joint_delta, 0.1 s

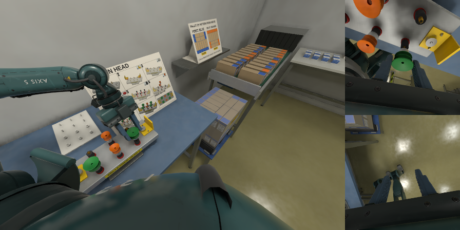R joints 127 73 -100 100 -74 112 47, 389 -400 1161, 1 0 -100, -30 -95 0, 54. L joints 116 75 -117 131 -67 72 120, 305 221 997, -13 -35 -93, 94 -34 0, 43. Torso joints 410. Base. Head 15 46. Camera 107 21 1339, 67 18 -72, 26 -97 0

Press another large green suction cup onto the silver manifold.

L496498497504488496506490 B500500500
